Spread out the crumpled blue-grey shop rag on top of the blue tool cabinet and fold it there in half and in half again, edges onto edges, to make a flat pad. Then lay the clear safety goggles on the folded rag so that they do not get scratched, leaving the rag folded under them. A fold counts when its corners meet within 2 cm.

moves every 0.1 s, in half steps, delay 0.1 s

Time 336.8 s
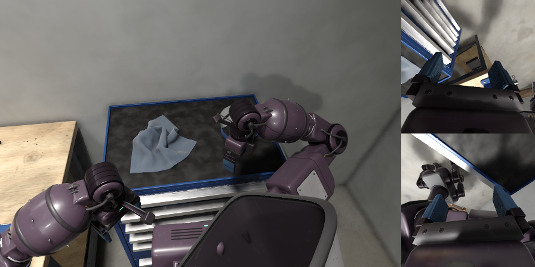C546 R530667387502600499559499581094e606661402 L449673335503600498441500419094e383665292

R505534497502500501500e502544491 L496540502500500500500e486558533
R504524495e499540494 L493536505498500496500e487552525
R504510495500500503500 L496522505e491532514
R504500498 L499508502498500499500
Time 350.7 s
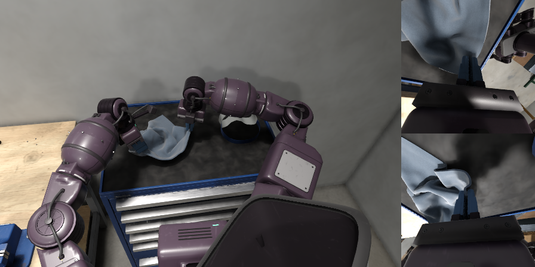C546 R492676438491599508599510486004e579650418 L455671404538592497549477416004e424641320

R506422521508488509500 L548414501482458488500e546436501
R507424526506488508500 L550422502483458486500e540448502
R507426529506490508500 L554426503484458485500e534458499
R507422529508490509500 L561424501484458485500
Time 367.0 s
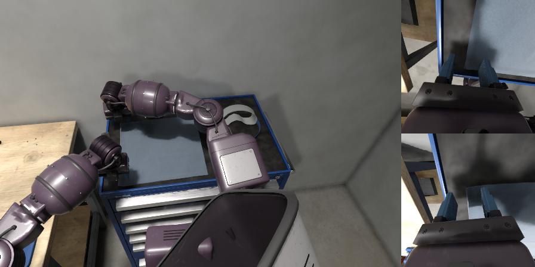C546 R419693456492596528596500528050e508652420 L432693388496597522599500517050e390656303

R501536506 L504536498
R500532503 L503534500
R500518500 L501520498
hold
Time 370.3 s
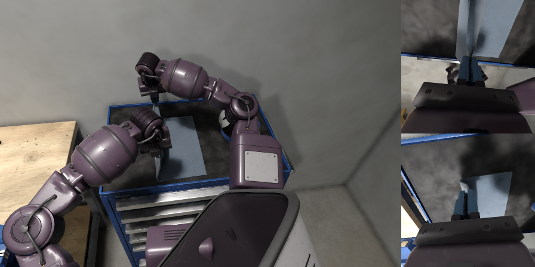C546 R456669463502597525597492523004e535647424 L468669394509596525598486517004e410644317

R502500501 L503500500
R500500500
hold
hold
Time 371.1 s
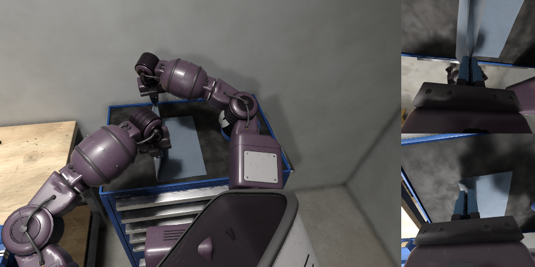C546 R456669463501597525597493523004e535647424 L468669394509596525598486517004e410644317

hold
Re504492495
R500502500e502482491
R498500499e504478488
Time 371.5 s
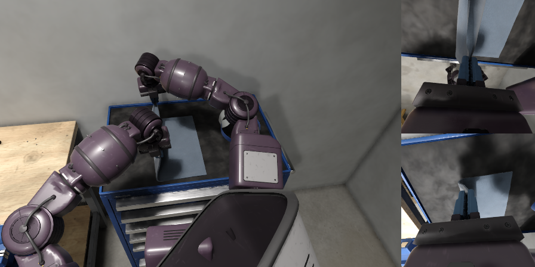C546 R456669463501597525597493523004e535645423 L468669394509596525598486517004e410644317

R498502499e500480490
Re503476487
R500500500e500476487
Re496474486
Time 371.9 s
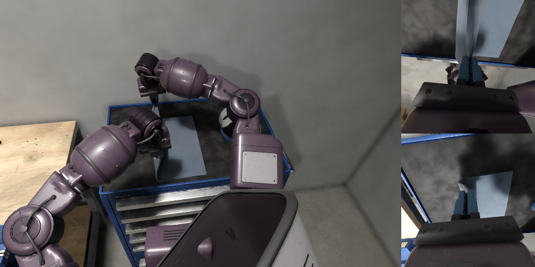C546 R456669463501597526597492523004e535640421 L468669394509596525598486517004e410644317

R498502499e497474485
Re500476484
Re497472482
R500500500e496470479
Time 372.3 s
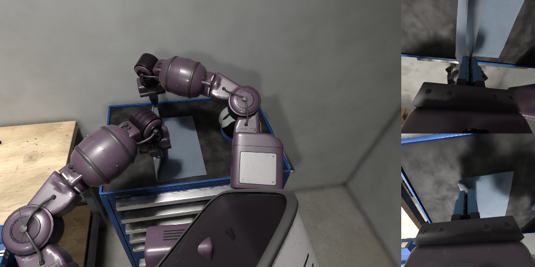C546 R456669463501597526597492523004e535635417 L468669394509596525598486517004e410644317

Re494470479
Re493470477
Re489470476
Re491476480
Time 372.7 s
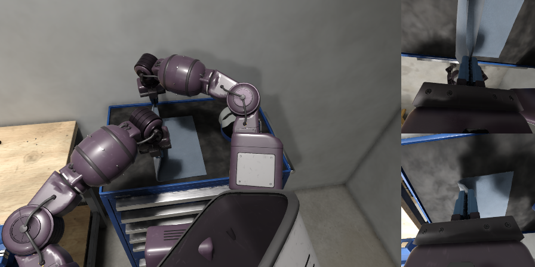C546 R456669463501597526597492523004e533628412 L468669394509596525598486517004e410644317

hold
R501500498
hold
hold
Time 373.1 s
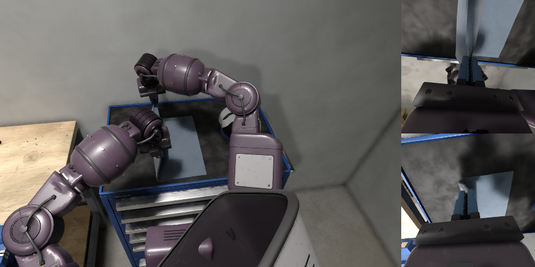C546 R456669463501597526597492523004e532627411 L468669394509596525598486517004e410644317

hold
R500500500499500502500
R504500501 L504500501500500497500
R535506508498502499500e534518515 L536506506499500494500
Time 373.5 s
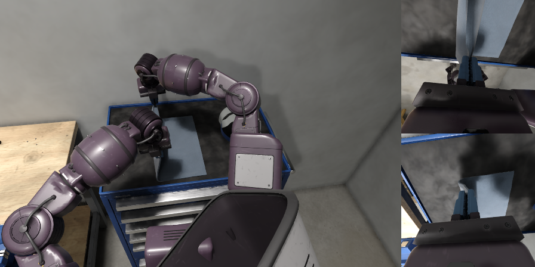C546 R456669463501597525597493523004e533627412 L469669394510596525598486517004e410644317

R571514514498504496500e565532525 L574514511501500493500
R589530521497504495500e577542526 L594528515501500493500e544530541
R584544517498504493500 L585542513502500491500e540540540
R570562516498504493500 L571560511503500490500e529540531
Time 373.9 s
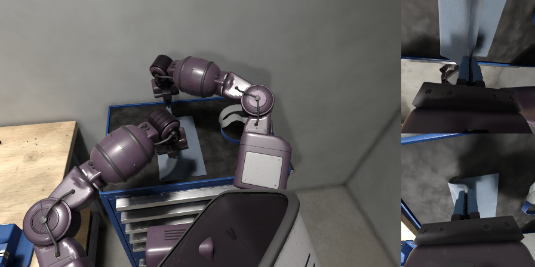C546 R473675467505597524597490521004e548635417 L486675397515596525597480517004e419649325

R563570515498504493500e556552520 L566566510503500490500e525528523
R554572510e544552518 L556572507502500491500e520510514
R538568508498502496500e534552518 L539570506502500491500e516494505
R525558505498504496500 L525556505501500493500e512490502
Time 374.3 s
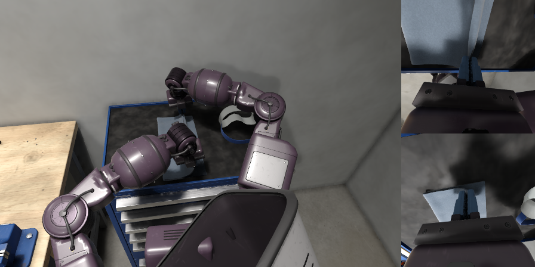C546 R484690469508597522597487519004e559648422 L498690399521594527595474517004e424652328

R516544503498502496500 L516542503501500496500e508488499
R507522501 L507522501e504490498
R503508500 L501506498e501494498
L498502499498500499500
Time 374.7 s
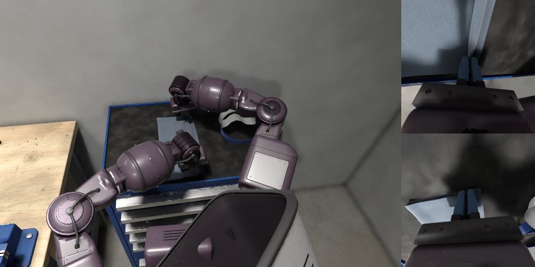C546 R487696470510597521597486518004e561652423 L500696399522594527595472517004e425650328

hold
R500500500500502500536 L500500500500500500536
R502498501 L502496501
R502496501 L503492500
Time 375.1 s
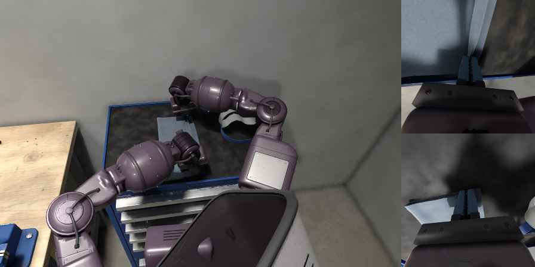C546 R487696470510597521597486517004e561652423 L500696399522594527595473517004e425650328

R504494501 L503490500
R504492501 L504490501
R516486503e516552515 L515486504
R526478506501498498500e523604529 L526480506
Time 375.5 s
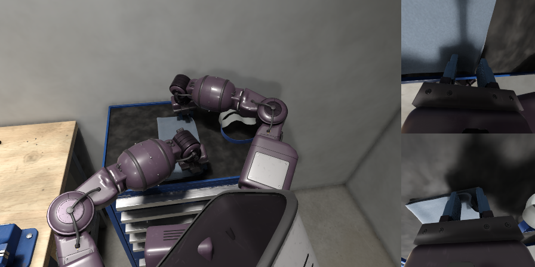C546 R488694470510597521598486517040e563656425 L502693399523594527595472517040e427649328

R525472507e511584522 L526472506
R516466503500500500500e503526505 L516466503
R507472498e501496498 L504474498
hold
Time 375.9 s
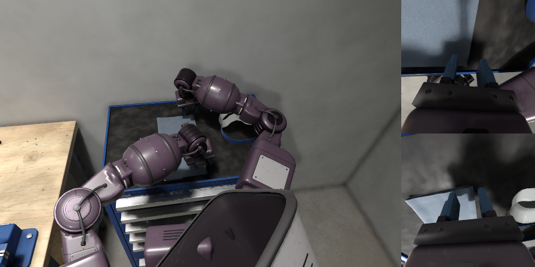C546 R492687471510597521597486518040e564667427 L505687400523594527595472517040e431646329

hold
hold
hold
L503498500
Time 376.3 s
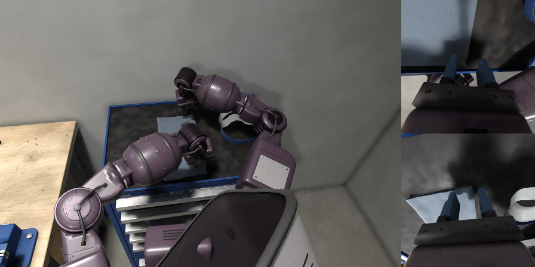C546 R492688471510597521597486518040e564666427 L505687400523594527595472517040e431646329

hold
hold
hold
R502500501
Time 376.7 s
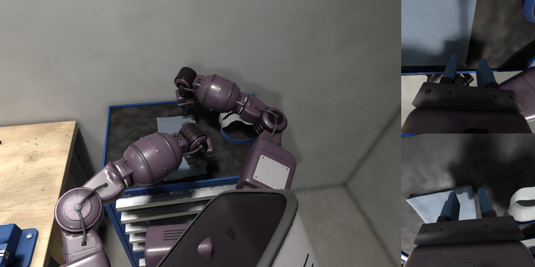C546 R492688471510597521597486518040e564666427 L506687400523594527595472517040e431646329

hold
hold
hold
Re500490497
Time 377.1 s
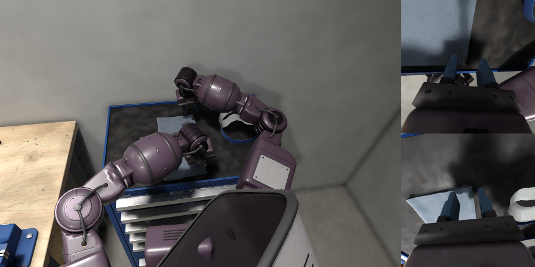C546 R492688471510597521597486518040e564667427 L506687400523594527595472517040e431646329

Re502486494
hold
Re503492497
R502500501
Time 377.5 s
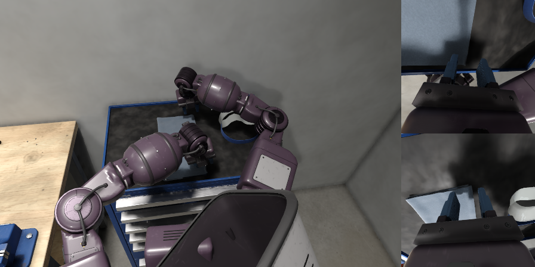C546 R492688471510597521597486518040e564664426 L505687400523594527595472517040e431646329

hold
Re499494494
R500500500
hold
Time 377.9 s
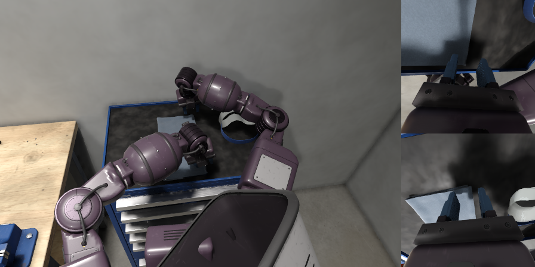C546 R492688471510597521597486518040e565664426 L505687400523594527595472517040e431646329

hold
R502500501
Re499496494
L500500500
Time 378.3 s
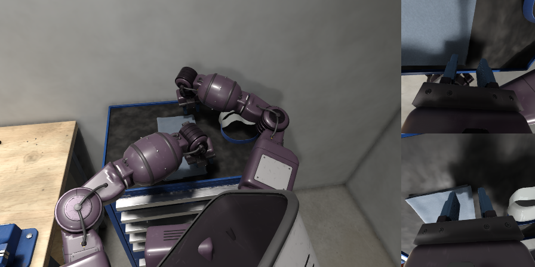C546 R492688471510597521597486518040e565663426 L506687400523594527595472517040e431646329

hold
R500498500
hold
R502500501500502500500
Re499496494
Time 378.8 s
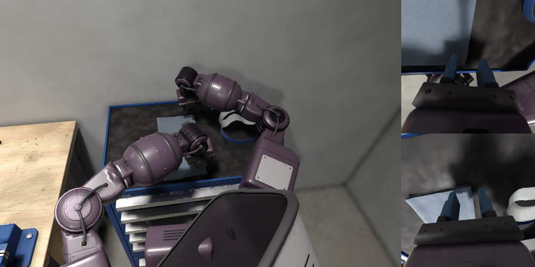C546 R492688471510597521597486518040e565663426 L506687400523594527595472517040e431646329

hold
R501500498
hold
R500498500
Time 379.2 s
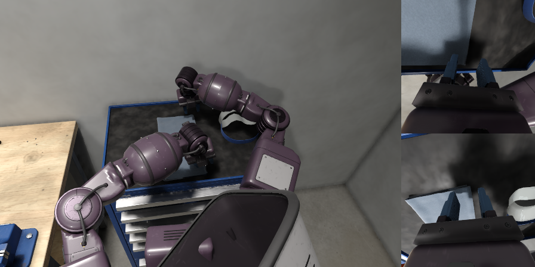C546 R493688471510597521598486517040e565662426 L506687400523594527595472517040e431646329

hold
hold
R502500501501500498500
Re499494494
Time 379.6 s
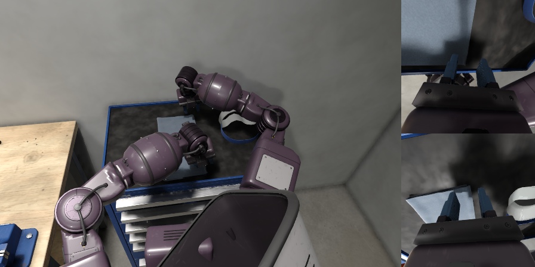C546 R493687471510597521598486517040e565662426 L506687400523594527595472517040e431646329

hold
hold
hold
R500500500
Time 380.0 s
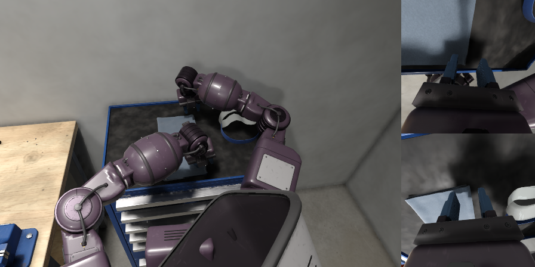C546 R493687471511597522597485517040e565661425 L506687400523594527595472517040e431646329

hold
hold
R500498500
hold
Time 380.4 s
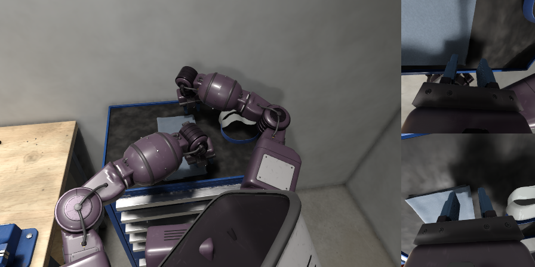C546 R493687471511597522597485517040e565661425 L506687400523594527595472517040e431646329

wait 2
Re500504500
R499500502e500504500
Re500502500
Re500500500
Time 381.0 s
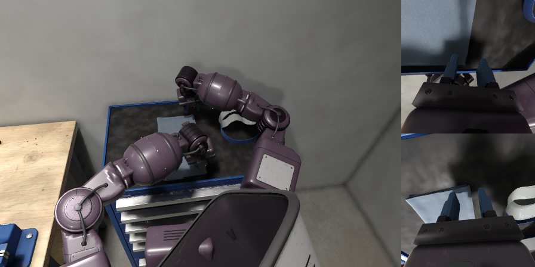C546 R492687471511597522597485517040e565662425 L506687400523594527595472517040e431646329

Re501500498
Re501500498
Re501500498
hold
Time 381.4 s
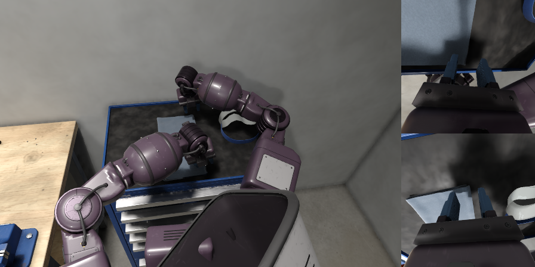C546 R493687471511597522597485517040e565662425 L506687400523594527595472517040e431646329

hold
hold
R498500499
R494502498499504502500
R488506496497510503500
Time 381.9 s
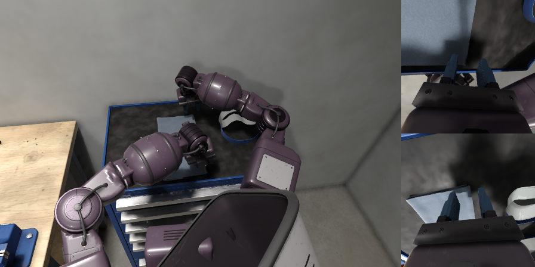C546 R492687471511597521597486517040e564661425 L506687400523594527595472517040e431646329

R481510492497516503500
R473510488496522505500
R470510486493528505500
R469512485492536506500e471476497
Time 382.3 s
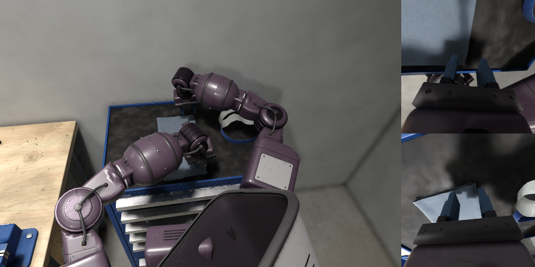C546 R488689469510598518599489503040e560659426 L506687400523594527595472517040e431646329

R466510485492542506500e470470496
R466506485492548506500e471464494 Le499498502
R470506486492554506500e471464492
R475500490495558506500e473460488
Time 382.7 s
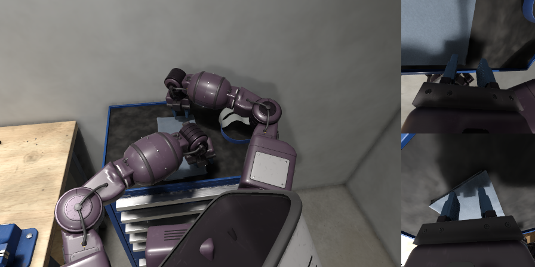C546 R481691466510599509595493471040e554651425 L506687400523594527595472517040e431646329

R481494492496560505500e476458485
R485486496496564505500e477458484
R489486501498564506500e481458482
R493484505498562506500e485460480
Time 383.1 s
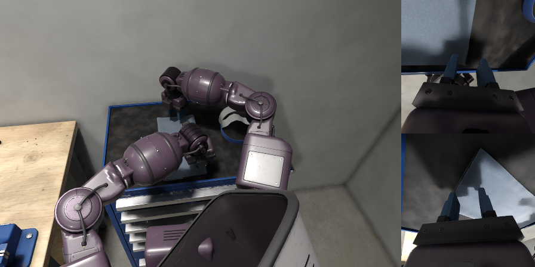C546 R477689465508600502572496431040e549642421 L506687400523594527595472517040e431646329

R499480507499560504500e488464480
R502478507501554506500e492466481
R504478508501548506500e497472482
R505478507501540506500e495474483
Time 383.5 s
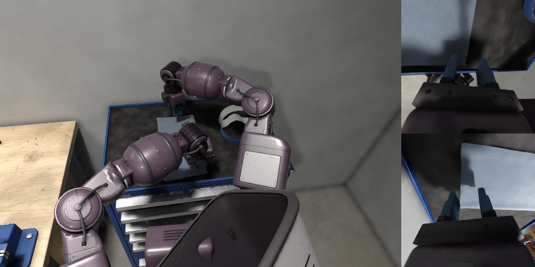C546 R476685466503600500536499407040e547635417 L506687400523594527595472517040e431646329

R505484507500530503500e497482487
R503488505500520503500e499488492
R503494503502510501500
R499498502500504500500
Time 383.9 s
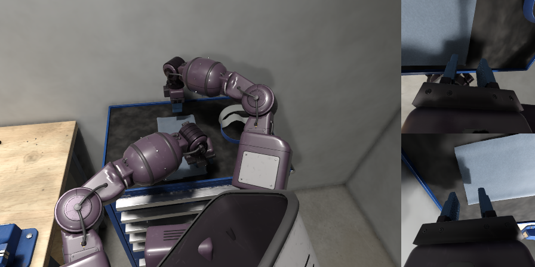C546 R478681467500600500516500401040e547632415 L506687400523594527595472517040e431646329

hold
hold
R503500500
R503500500500500500510 L490488490499500502500e488506498
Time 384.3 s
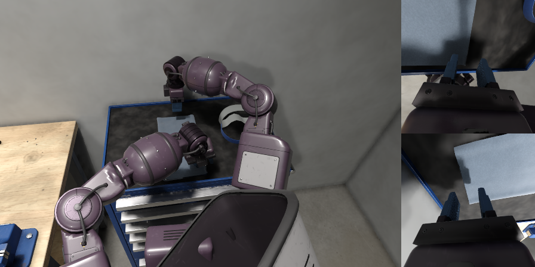C546 R477681467500600500515500401040e546632415 L506687400523594527595472517040e431646329

R502504501 L471464466495502503500e465514492
R499506502 L449448445492502506500e447512483
R498510499 L435452431491502508500e437496469
R501514498 L431466423490502510500e433502466
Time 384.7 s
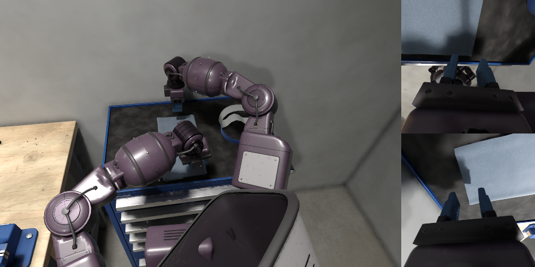C546 R478682468500600500515500401050e547632415 L498679392520595523596476517040e421647325

R500516500 L428474418490502510500e431510464
R499516502 L425480418490500510500
R500516500 L425482418488500508500
R501514498 L426484416488502508500
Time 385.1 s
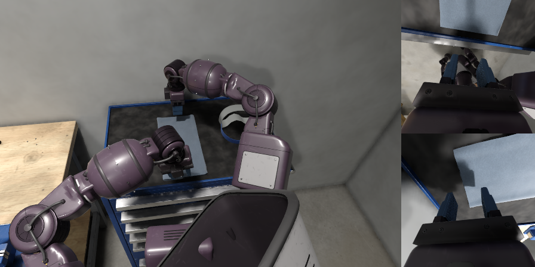C546 R478686468500600500515500401050e547633416 L482674374513598516597484518040e406647315

R501516498502500501500 L426486416490502510500
R498518499 L423488417490500510500
R499516502 L425490418487500510500
R500514500 L428490418487502510500e451482427
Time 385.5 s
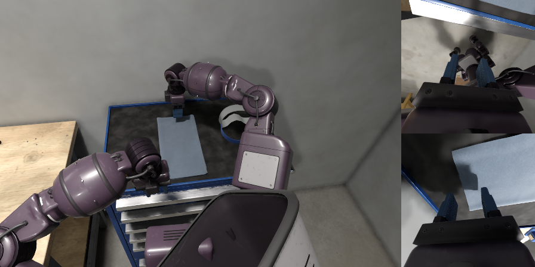C546 R478689468500600500515500401050e547634416 L466670356507599509598491518040e393646301

R500514500 L432490422488502508500e454480421
R500512500 L440490431491500508500
R500510500 L452494445492500506500
R500510500 L465498461
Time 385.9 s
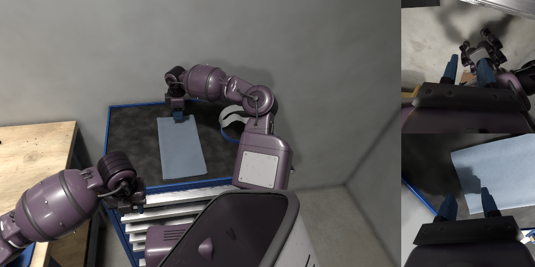C546 R478692468500600500515500401050e548635417 L452668341501600502598498517040e384644287

L482500480496500502500
hold
L502500501
hold
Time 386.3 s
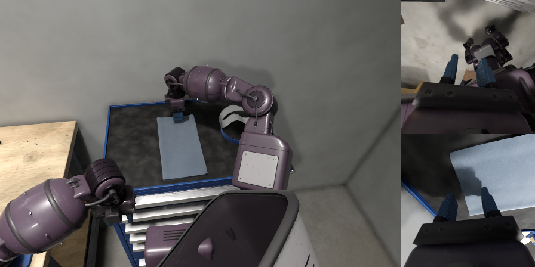C546 R478693468500600500515500401050e548635417 L449668337500600500598500517040e383644284

hold
hold
R500500503
L499502502
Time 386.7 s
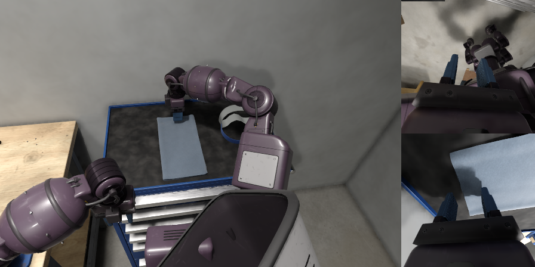C546 R478693468500600500515500401050e547635417 L449668337500600500598500517040e383644284

L499502502
R500500500
hold
R500502500
R500512503500498500500
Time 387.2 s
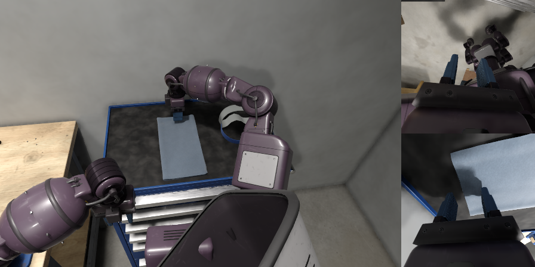C546 R478693468500600500515500401050e547635417 L449668337500600500598500517040e383644284

R499526504500494500500
R500532503
R502532501500498500500
R500522500
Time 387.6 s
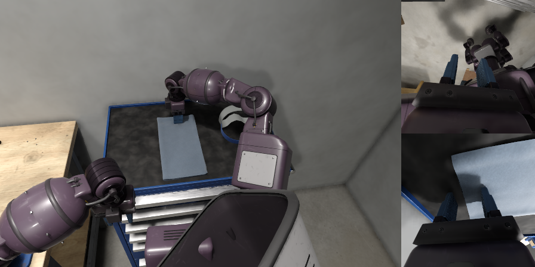C546 R477698468500600500518500402050e547637418 L449668337500600500598500517040e383644284

hold
hold
hold
R501512498501500498487
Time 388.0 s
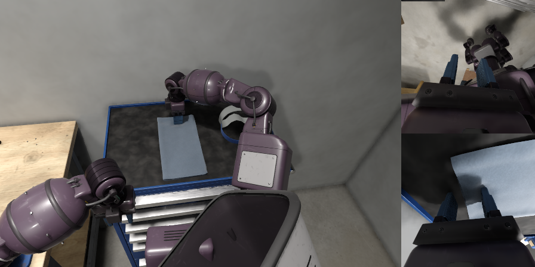C546 R477699468500600500519500402050e546637418 L449669337500600500598500517040e383644284

R502508494501500498475
R502506491
R503508490502500501463
R502508494
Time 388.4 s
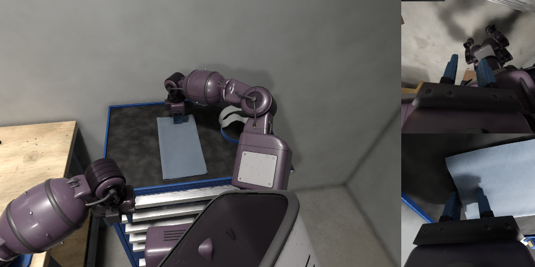C546 R478698466500600500519500402021e548637418 L449668337500600500598500517040e383644284

R502508494502500501490
R502508494500500500493
R504510493500500500494
R504510493
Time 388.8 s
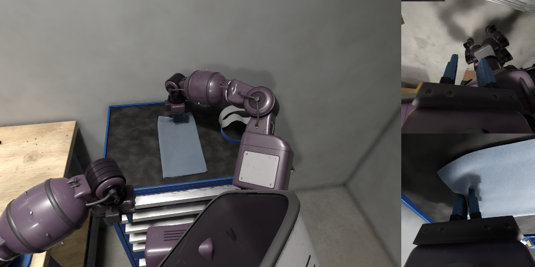C546 R478698465500600501519501402008e549636418 L449668337500600500598500517040e383644284

hold
R502508494
R502506494498502499500
R503496490
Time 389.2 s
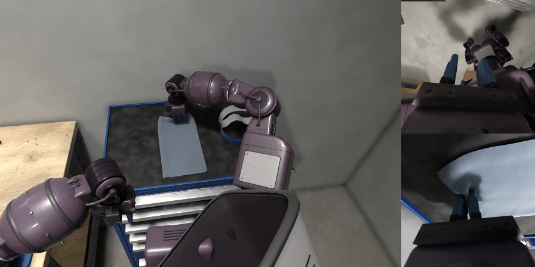C546 R478698464500600501519501402008e550636417 L449668337500600500598500517040e383644284

R504482485
R506452474
R507424459
R510416446
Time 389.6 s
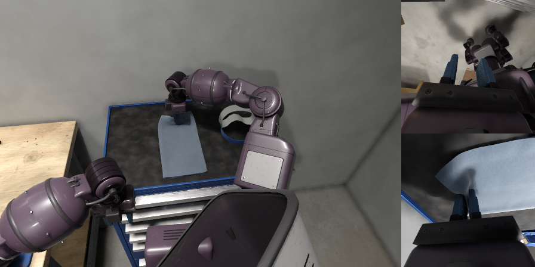C546 R480686457499600501518501402008e554633414 L449668337500600500598500517040e383644284

R511424439
R513434433498498499500e536490481
R515442425e538496482
R517456416e538494479
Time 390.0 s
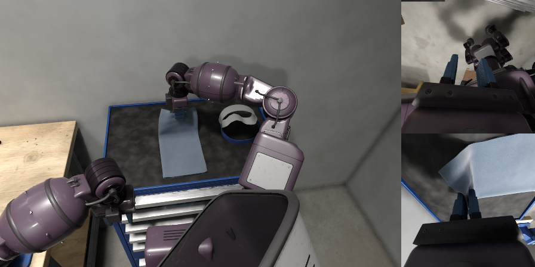C546 R482673444499600500519501402008e563630409 L449668337500600500598500517040e383644284

R516468417500500497500e537508489
R510484446e523514501
R504498483e507508504
Re500502503
